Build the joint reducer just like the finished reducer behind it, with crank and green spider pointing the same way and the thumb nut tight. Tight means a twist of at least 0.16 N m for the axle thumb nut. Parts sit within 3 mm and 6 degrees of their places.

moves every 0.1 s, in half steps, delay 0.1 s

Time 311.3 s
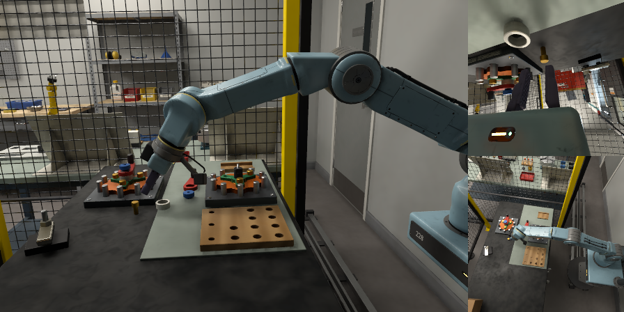C516 R448570422448585503496500400025e554514421

R482516496
R490512499
hold
hold
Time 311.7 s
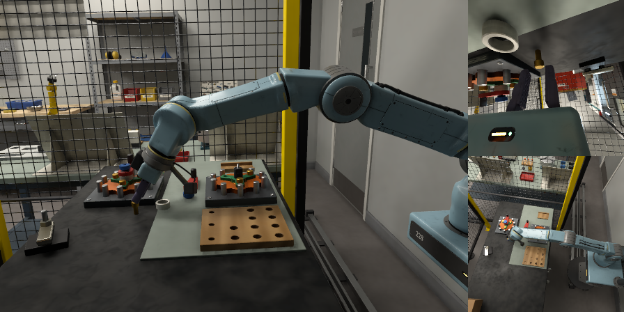C516 R444574421448585503496500400025e552519421

hold
hold
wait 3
R498502499
R497504501
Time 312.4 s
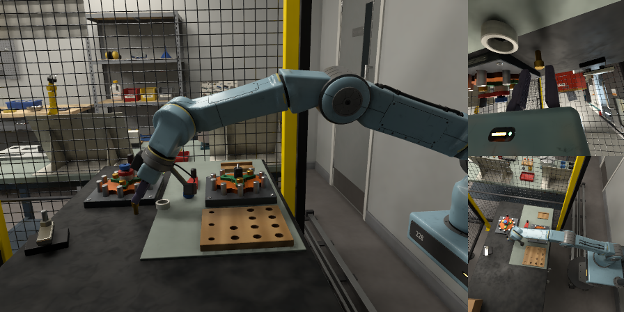C516 R444574421447585502496500400025e552519421

R496506501
R493508502
R491512501
R489514502
